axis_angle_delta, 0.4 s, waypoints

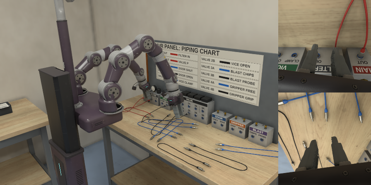R 433 -332 144, 5 -24 -97, 98 20 0, 32. L 616 155 82, 28 -7 -96, 23 97 0, 32. Base. Camera -624 -1283 802, 59 73 -34, 76 -64 -6

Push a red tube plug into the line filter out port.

right position: 0.0 0.0 0.0
left position: -4.1 -5.3 0.0; rotation: -0.01 0.00 -1.00 30.1
base: 0.0 0.0 0.0
